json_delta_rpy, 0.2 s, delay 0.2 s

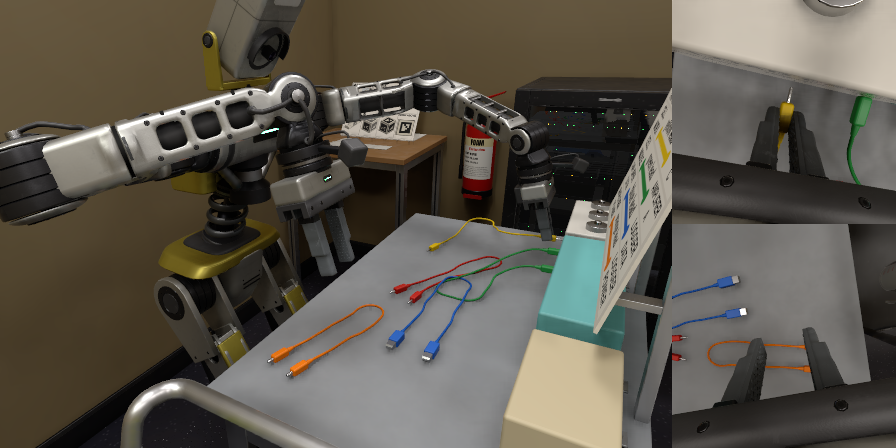R 414 -262 1028, 29 0 -96, 0 -100 0, 36. L 610 281 899, 29 0 -96, 1 -100 0, 11. Base. Camera 701 -727 1292, -49 79 -37, 86 51 -3

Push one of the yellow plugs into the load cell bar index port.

{"left": {"position": {"x": 1.8, "y": 0.2, "z": -0.9}, "grip": 0.00}}
